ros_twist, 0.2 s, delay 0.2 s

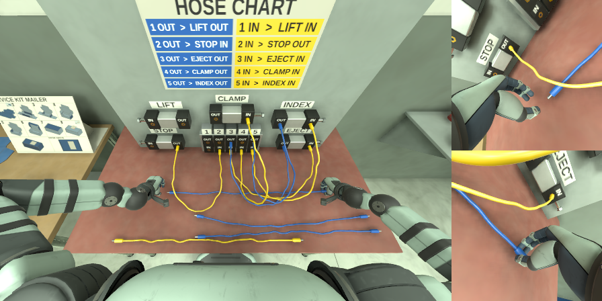R 406 -447 845, -2 -14 -99, 100 -6 -1, 9, tips 12 27 104, 21 48 105, 5 49 105, -9 36 47. L 402 287 868, 2 8 -100, -100 -1 -2, 21, tips 13 -22 105, 20 -56 105, 5 -57 105, -8 -34 55. Base. Head 0 54. Camera 126 -1 1547, 58 0 -81, 0 -100 0

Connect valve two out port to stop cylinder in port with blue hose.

right_twist: {linear: {x: 0.000, y: 0.000, z: 0.000}, angular: {x: 0.00, y: 0.00, z: 0.00}}
right_gripper: {position: 0.000}
right_thumb: {thumb_x: 0.000, thumb_y: 0.000, thumb_z: 0.000}
right_index: {index_x: 0.000, index_y: 0.000, index_z: 0.000}
right_middle: {middle_x: 0.000, middle_y: 0.000, middle_z: 0.000}
right_ring: {ring_x: 0.000, ring_y: 0.000, ring_z: 0.000}
left_twist: {linear: {x: 0.009, y: 0.003, z: -0.036}, angular: {x: 0.00, y: 0.01, z: -0.05}}
left_gripper: {position: 0.020}
left_thumb: {thumb_x: -0.001, thumb_y: -0.013, thumb_z: -0.001}
left_index: {index_x: 0.000, index_y: 0.007, index_z: 0.001}
left_middle: {middle_x: 0.000, middle_y: 0.000, middle_z: 0.000}
left_ring: {ring_x: 0.000, ring_y: 0.000, ring_z: 0.000}
cmd_vel: {linear: {x: 0.000, y: 0.000}, angular: {z: 0.00}}
head: {pan: 0.00, tilt: 0.00}
